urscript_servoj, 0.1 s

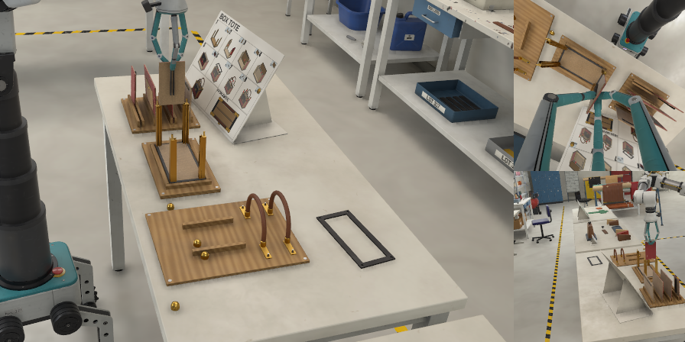R joints 118 45 -120 112 -76 77 157, 430 -159 255, -1 -4 -100, 12 99 -4, 2, tips 0 -14 197, 4 -1 199, -4 -1 199. Torso joints 480. Base. Camera -89 -1647 909, 41 75 -53, 90 -43 8
servoj([2.0620, 0.7925, -2.0919, 1.9538, -1.3278, 1.3506, 2.7360])
rq_move(253)
set_thumb([0.000, -0.014, 0.197])
set_index([0.004, -0.001, 0.199])
set_middle([-0.004, -0.001, 0.199])
set_torso([0.480])
set_base([0.000, 0.000, 0.0000])

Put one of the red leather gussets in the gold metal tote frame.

servoj([2.0578, 0.7925, -2.0942, 1.9527, -1.3319, 1.3481, 2.7351])
rq_move(223)
set_thumb([0.000, 0.000, 0.193])
set_index([-0.022, -0.013, 0.187])
set_middle([0.022, -0.013, 0.186])
